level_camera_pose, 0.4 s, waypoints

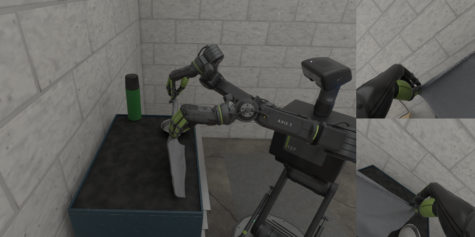R -8 394 885, -23 97 0, -97 -23 1, 0, tips 11 45 124, 23 51 126, 6 53 127, -13 47 122, -28 49 109. L -4 395 621, -64 77 1, 77 64 0, 0, tips 15 -39 125, 22 -54 127, 1 -50 127, -13 -47 122, -28 -49 109. Camera 673, 1 49 87, 100 -2 0
R498599471477597500403477501000t500500500i500500500m500500500r500500500l500500500 L499599405436577501577564500000t500500500i500500500m500500500r500500500l500500500

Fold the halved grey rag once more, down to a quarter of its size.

R500594470t509533481i496479490m498487493 L501594404437578501578563500000t504463481i497523489m504514493
